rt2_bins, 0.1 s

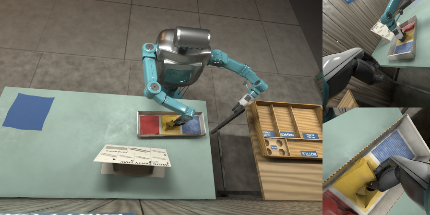R 503 -10 836, 9 -63 -77, -11 76 -64, 17, tips 15 31 124, 21 63 125, 4 63 126. L 430 395 991, 20 -19 -96, -71 65 -28, 27, tips 15 -26 124, 21 -68 125, 4 -68 125. Base. Camera 960 -275 2076, -42 11 -90, 0 99 13

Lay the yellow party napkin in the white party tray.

0 132 128 127 128 128 128 209 128 128 128 128 128 128 128 128 128 128 128 128 128 128 128 184 128 128 128 128 128 128 128 128 128 128 128 128
